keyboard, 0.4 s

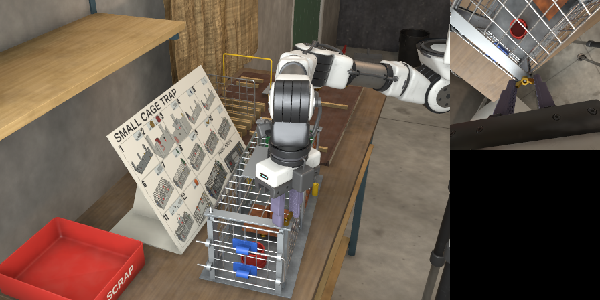R 98 549 696, 0 100 0, 78 0 63, 31. Base. Camera 732, -1 51 86, 100 2 0

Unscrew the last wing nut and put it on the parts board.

> r1 q44 x30
